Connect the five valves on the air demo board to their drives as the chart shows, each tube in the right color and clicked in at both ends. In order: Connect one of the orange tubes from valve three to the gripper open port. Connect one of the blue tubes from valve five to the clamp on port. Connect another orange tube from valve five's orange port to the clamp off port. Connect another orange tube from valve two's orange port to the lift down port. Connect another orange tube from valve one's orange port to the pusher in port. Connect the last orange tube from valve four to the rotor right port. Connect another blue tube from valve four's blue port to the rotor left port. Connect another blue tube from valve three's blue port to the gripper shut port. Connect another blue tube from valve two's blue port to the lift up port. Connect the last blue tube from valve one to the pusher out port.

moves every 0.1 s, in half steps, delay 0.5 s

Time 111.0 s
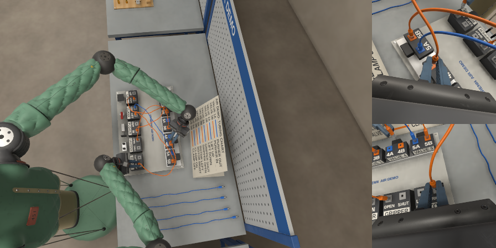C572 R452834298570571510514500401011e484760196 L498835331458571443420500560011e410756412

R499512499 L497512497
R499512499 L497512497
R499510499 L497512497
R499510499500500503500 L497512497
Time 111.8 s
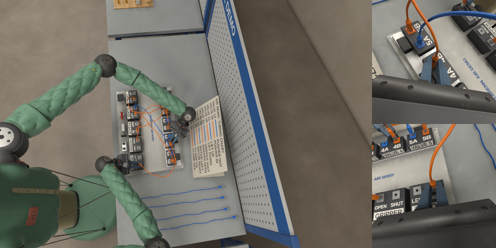C572 R452842298572568510514500401011e483765197 L498842332457570443420500560011e411760410

L497512497
R499508499 L497514497
R499510499
hold
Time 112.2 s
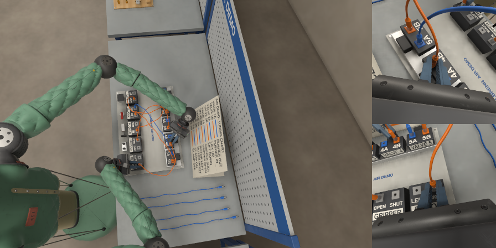C572 R452842298573568510513500401011e482766197 L498843332457569443420499560011e412761409

hold
R499502499 L497504497
R499496499 L497498497
R499494499 L497496497
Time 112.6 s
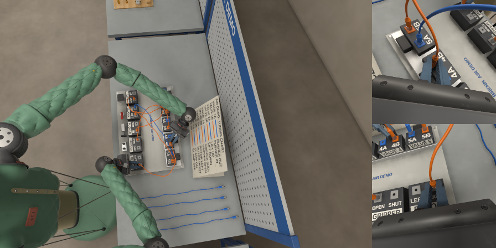C572 R452843298572568510513500401011e482767197 L498843332456569442420500560011e412761409

R499494499500500500513 L497496497503500497513
hold
hold
hold
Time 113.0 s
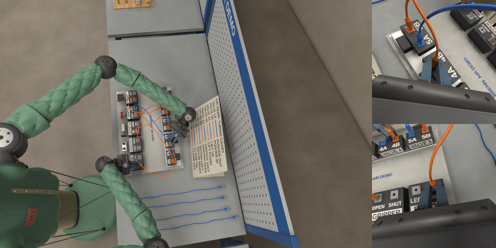C572 R452843298572568510513500401011e482767197 L498843332456569442420500560011e412762409

R496496496 L497494497
R487490495 L501488504
R479480495e501494504 L510478513
R462462495e501490513 L520460527
